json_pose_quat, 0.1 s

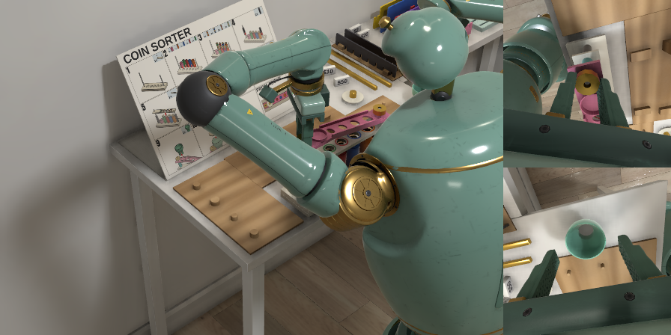R 443 -359 83, 0 0 -100, -100 0 0, 75. L 371 119 182, 0 -1 -100, 89 -45 0, 27. Base. Camera -605 1068 1241, 59 -49 -64, -64 -77 0
{"right": {"position": [0.443, -0.359, 0.083], "rotation": [0.000, -0.709, 0.705, 0.000], "gripper": 0.075}, "left": {"position": [0.371, 0.119, 0.182], "rotation": [0.002, 0.851, 0.525, -0.002], "gripper": 0.027}, "base": [0.000, 0.000, 0.000]}

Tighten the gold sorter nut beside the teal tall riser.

{"right": {"position": [0.442, -0.359, 0.083]}, "left": {"gripper": 0.025}}
